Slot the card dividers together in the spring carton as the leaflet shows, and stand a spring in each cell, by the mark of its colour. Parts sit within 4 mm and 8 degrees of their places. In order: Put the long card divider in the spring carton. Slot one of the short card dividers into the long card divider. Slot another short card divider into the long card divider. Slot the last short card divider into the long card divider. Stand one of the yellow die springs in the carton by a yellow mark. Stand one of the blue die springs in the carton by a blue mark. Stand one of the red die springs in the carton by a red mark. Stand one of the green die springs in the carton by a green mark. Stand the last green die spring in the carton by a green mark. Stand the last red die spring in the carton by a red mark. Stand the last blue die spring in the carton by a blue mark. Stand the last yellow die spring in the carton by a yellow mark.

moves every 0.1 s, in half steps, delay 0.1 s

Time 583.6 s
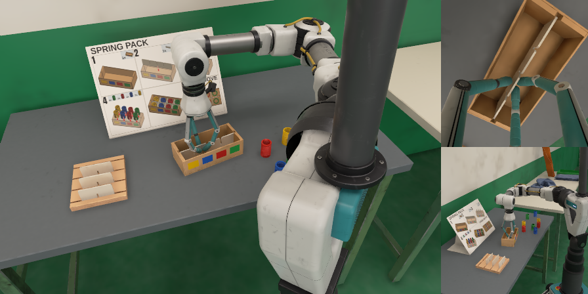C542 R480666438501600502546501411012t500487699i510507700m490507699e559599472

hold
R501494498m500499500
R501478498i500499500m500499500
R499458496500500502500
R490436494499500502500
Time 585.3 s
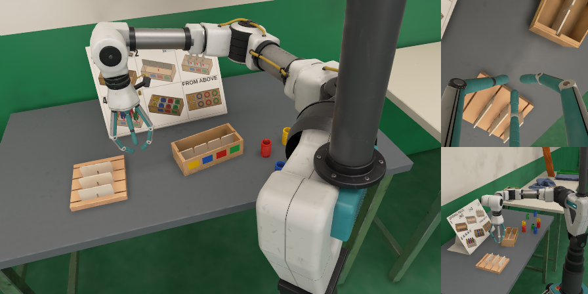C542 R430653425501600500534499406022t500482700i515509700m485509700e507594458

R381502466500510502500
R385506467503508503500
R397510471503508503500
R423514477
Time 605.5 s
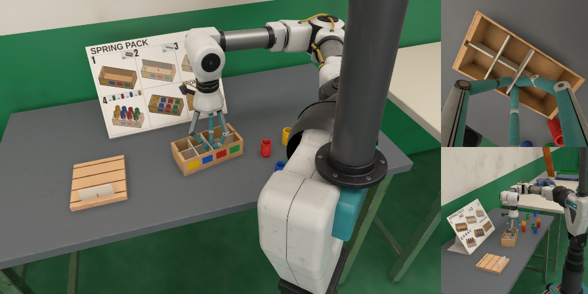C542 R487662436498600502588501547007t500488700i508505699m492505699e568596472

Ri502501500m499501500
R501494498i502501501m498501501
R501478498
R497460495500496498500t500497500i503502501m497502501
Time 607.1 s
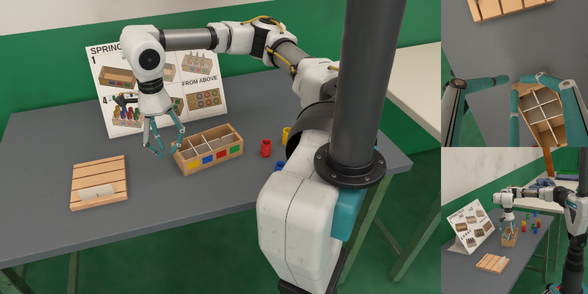C542 R452653418500600500542500591021t500483700i515509700m485508700e524596467

R422500457500458502500
R422498457500456502500
R422498457500456502500
R420498457500458502500
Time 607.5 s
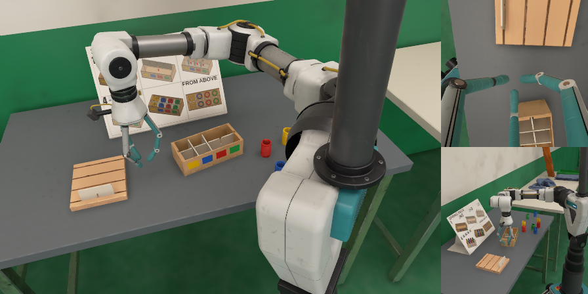C542 R438653411500600500516500599021t500483700i515509700m485508700e510595460

R420500457500458502500
R422500457500458502500
R424504458500458500500
R427510462500460502500
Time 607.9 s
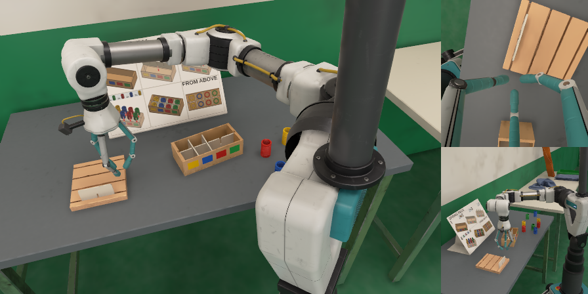C542 R424653403500600500489500599021t500483700i515509700m485508700e497594451

R443516468500468502500
R462518478500480502500
R481512488500490502500
R492506494
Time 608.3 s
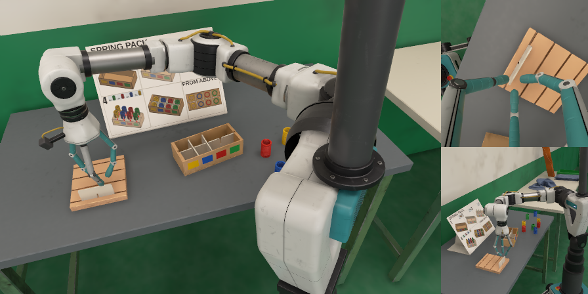C542 R415657399500600500474500597021t500483700i515509700m485508700e490595446

R499500496
hold
hold
R501506498
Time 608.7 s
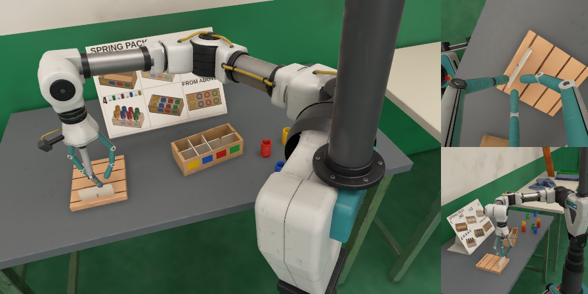C542 R415657399500600500474500597021t500483700i515509700m485508700e490595446

R501514498
R501522498
R501522498
R501522498
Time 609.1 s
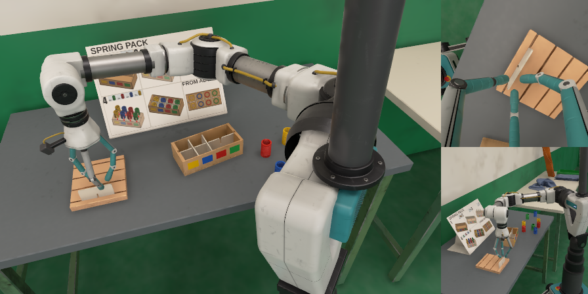C542 R415660399500600500474500597021t500483700i515509700m485508700e491597446

R501520498
R501514498
hold
hold
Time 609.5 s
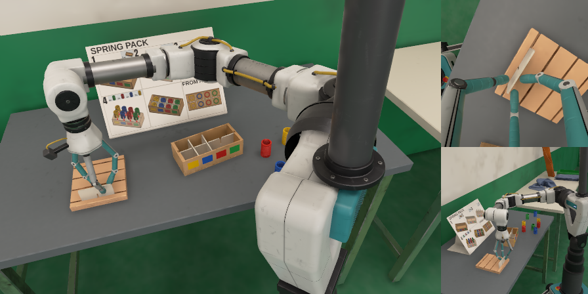C542 R415663399500600500474500597021t500483700i515509700m485508700e491599446

Rt500503500i497498500m503499500
Rt500506500i495497500m505497500
hold
Rt500506500i495497500m505497500
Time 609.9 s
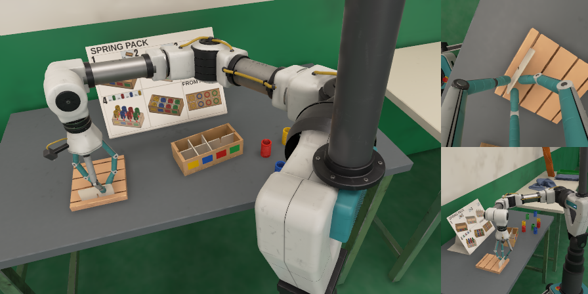C542 R415663399500600500474500597011t500488700i511506700m490506700e491599446

Rt500506500i495497500m505497500
Rt500506500i495497500m505497500
Rt500500499i495497500m501499500
Rt500505498i495496498m505496498
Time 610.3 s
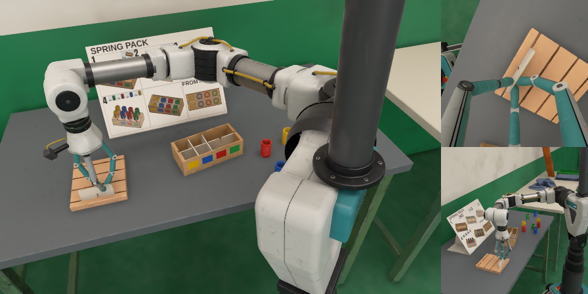C542 R415663399500600500474500597004t500491700i506505700m493505700e491599446

Rt500513495i487491493m514491493
Rt500521491i480487488m523486488
Rt500522490i476485486m525485486
Rt500521491m524485487
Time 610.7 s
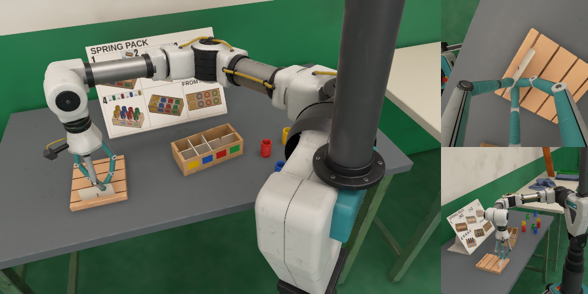C542 R415663399500600500474500597000t500494699i504504699m496504699e491599446

R500494498m524484487
R500476498
R502454500
R513426503500506500500
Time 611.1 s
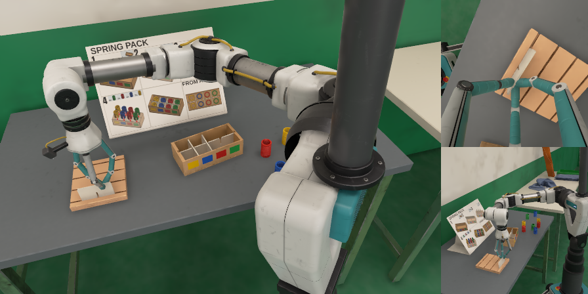C542 R415660399499600500474500597000t500494699i504504699m496504699e491597446

R529410510500512500500
R553422523500524500500
R576452535501536498500
R591478544500542498500
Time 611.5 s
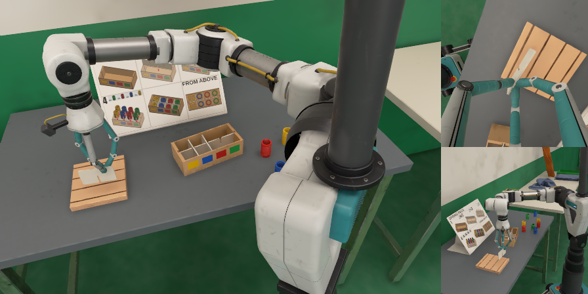C542 R423647403499600500487500599000t500494699i504504699m496504699e497591451

R595492545500544498500
R595496545500544498500
R595498545500544498500
R595498545500546498500
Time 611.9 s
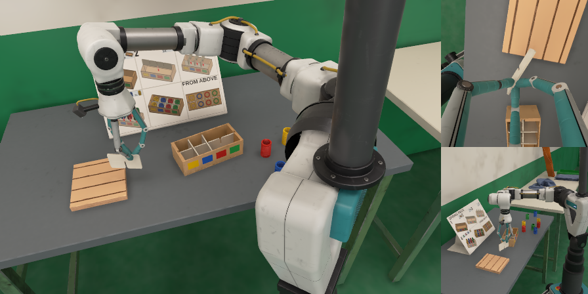C542 R440646412499600500514500599000t500494699i504504699m496504699e512592461

R595498545501546498500
R594498544501544498500
R594498544500544498500e604498533
R594498544500544500500
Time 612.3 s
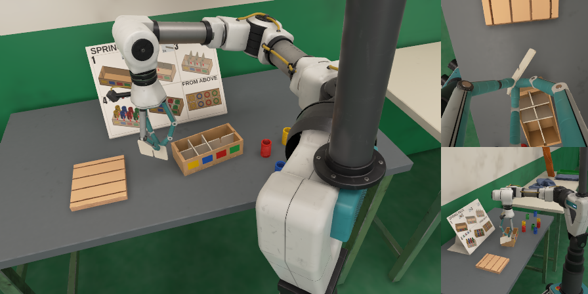C542 R457646421500600500542500591000t500494699i504504699m496504699e530593469

R595498545500546500500
R594498544500544498500
R594498544500544498500
R595498545500544498500
